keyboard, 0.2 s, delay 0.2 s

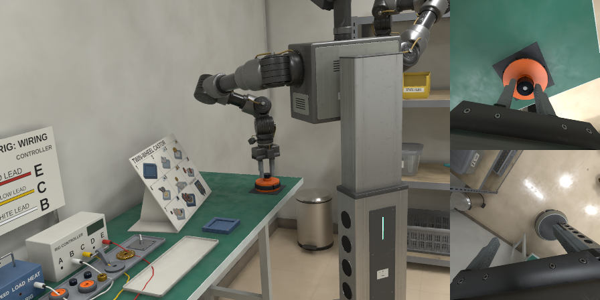R 724 187 2167, 0 100 0, 46 0 -89, 110. L 134 563 1857, 0 100 0, 91 0 41, 38. Base. Camera 631, -2 23 97, 100 8 0

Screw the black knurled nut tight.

L> w1 q6 z7
